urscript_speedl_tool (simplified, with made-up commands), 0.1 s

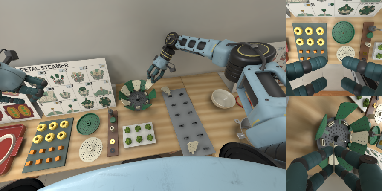R 50 487 424, -45 82 -36, -67 -57 -47, 0, tips 18 -8 130, 19 7 131, -19 7 131, -19 -8 131. L -365 318 192, 0 100 0, 99 0 15, 20, tips 19 18 109, 19 -18 109, -19 -18 109, -19 18 109. Base. Head -9 57. Camera 639, 0 84 54, 100 0 0

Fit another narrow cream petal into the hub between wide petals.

right: speedl(in_tool([-0.006, -0.039, 0.055, 0.00, 0.00, 0.00]), a=5)
right: rq_move(255)
right: set_thumb([0.000, 0.000, 0.000])
right: set_index([0.000, 0.000, 0.000])
right: set_middle([0.000, 0.000, 0.000])
right: set_ring([0.000, 0.000, 0.000])
left: speedl(in_tool([0.000, 0.000, 0.000, 0.00, 0.00, 0.00]), a=5)
left: rq_move(210)
left: set_thumb([0.000, 0.000, 0.000])
left: set_index([0.000, 0.000, 0.000])
left: set_middle([0.000, 0.000, 0.000])
left: set_ring([0.000, 0.000, 0.000])
set_base([0.000, 0.000, 0.00])
set_head([0.00, 0.00])
